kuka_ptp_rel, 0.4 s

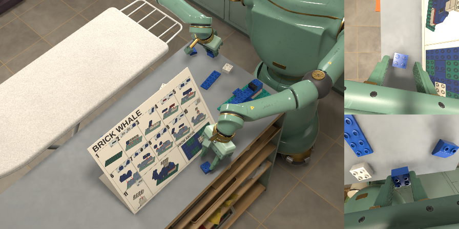R joints 121 65 -104 140 147 -107 114, 308 -237 893, -31 4 -95, -12 -99 0, 30. L joints 108 -1 -95 41 109 -76 40, 739 -4 897, 39 -18 -90, -43 -90 0, 47. Torso joints 198. Base. Camera 1298 337 2179, -42 -36 -83, -54 84 -8

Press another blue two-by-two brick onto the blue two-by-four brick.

R: PTP_REL {A1 4.25, A2 -18.05, A3 3.35, A4 -11.72, A5 7.07, A6 3.64, A7 6.78}
R: GRIP(20.4)
L: PTP_REL {A1 0.07, A2 0.06, A3 -0.05, A4 0.24, A5 -0.03, A6 -0.02, A7 0.20}
